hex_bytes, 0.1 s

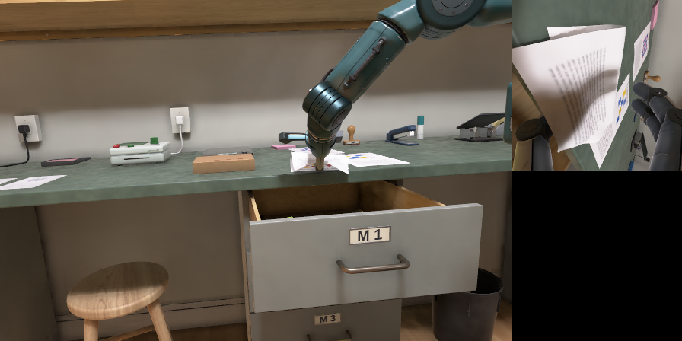R 143 115 770, 8 52 85, 4 -86 51, 48, tips 0 -21 122, 10 41 123, -10 41 123. Camera 336, -1 18 98, 100 5 0

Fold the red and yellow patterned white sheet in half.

8008008008008008008AD800800800800800800800800800
